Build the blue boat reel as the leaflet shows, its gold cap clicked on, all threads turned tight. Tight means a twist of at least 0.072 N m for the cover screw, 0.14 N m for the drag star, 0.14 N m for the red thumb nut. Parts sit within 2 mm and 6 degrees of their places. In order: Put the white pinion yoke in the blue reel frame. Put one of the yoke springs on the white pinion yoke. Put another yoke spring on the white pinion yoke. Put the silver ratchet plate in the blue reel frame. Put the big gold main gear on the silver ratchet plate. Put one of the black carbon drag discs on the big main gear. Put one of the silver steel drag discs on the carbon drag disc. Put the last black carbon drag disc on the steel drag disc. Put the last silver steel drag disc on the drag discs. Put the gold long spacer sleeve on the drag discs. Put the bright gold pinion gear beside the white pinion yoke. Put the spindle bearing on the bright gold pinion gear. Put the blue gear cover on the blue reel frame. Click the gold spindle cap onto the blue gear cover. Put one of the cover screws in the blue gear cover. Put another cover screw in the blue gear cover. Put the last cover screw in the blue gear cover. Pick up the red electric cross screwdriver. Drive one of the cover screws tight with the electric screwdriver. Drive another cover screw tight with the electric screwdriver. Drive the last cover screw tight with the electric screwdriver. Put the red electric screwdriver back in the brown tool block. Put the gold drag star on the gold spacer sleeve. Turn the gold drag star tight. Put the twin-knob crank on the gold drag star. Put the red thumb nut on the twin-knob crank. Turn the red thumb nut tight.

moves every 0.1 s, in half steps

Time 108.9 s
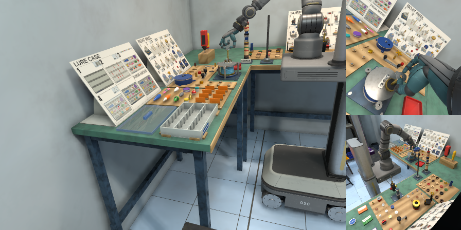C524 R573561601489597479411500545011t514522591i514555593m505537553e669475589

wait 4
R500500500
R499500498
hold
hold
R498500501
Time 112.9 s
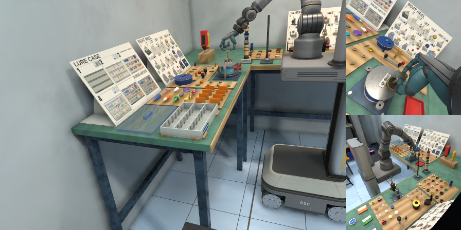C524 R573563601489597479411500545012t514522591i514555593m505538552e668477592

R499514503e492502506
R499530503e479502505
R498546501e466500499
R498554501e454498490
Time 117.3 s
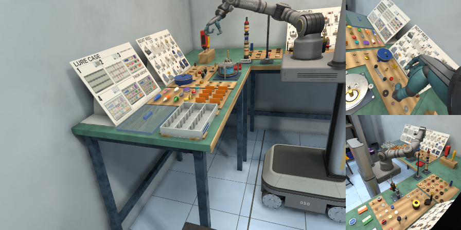C524 R556542619499597476400499502028t513511591i513567592m505536562e659524630

R500484500
hold
hold
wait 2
R499502498
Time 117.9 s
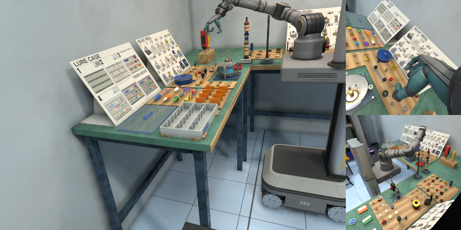C524 R556541619499597476400499502028t513511591i513567592m505536562e658523630

R495504496502504496500
R489510491504508495500
R483514485508514490500
R476522480509520489500e480462485
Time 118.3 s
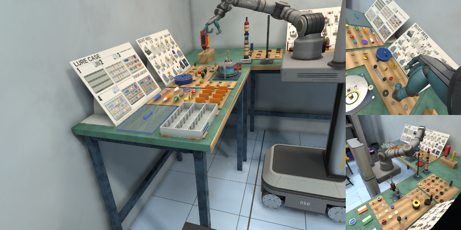C524 R554543617501598479400503507028t513511591i513567592m505536562e657522630

R471526476514526488500e475448478
R467530477518532488500e472436470
R466530479522536490500e467428462
R464528486526542492500e465420452
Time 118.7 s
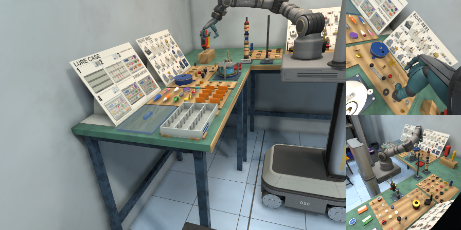C524 R550548614505599487403508524028t513511591i513567592m505536562e653513626

R465522495530548499500e467414440
R466510506533552506500e469408429
R466492518536556517500e474406416
R470468530536556528500e481404404
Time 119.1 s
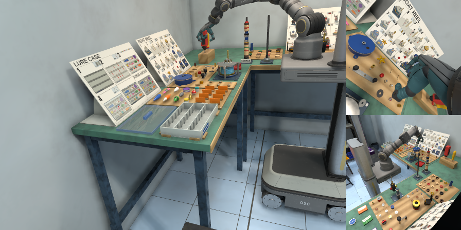C524 R544549616501600504414499550028t513511591i513567592m505536562e647500616

R472440541538556542500e490404393
R475406549537554555500e502406382
R477372545540544565500e514412374
R473350521549516568500e524424375
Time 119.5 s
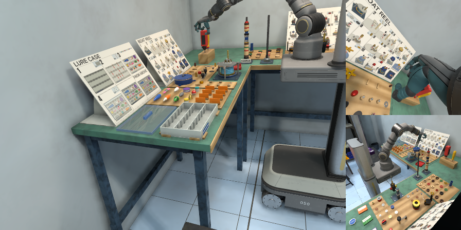C524 R540535624478594527435465568028t513511591i513567592m505536562e646485599

R470366477558480557500e529442393
R463410431564448536500e527460416
R463470399557426512500e519476439
R468530403533422492500e506486455
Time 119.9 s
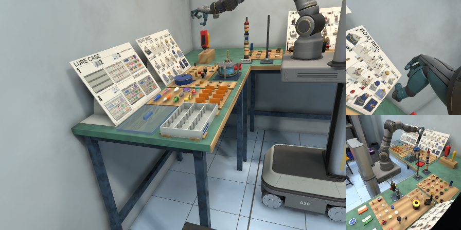C524 R534520614451575545432435535028t513511591i513567592m505536562e650478584

R482570435506432477500e494494470
R500590471482448466500e486500480
R518594498470464460500e483502485
R535590512465476456500
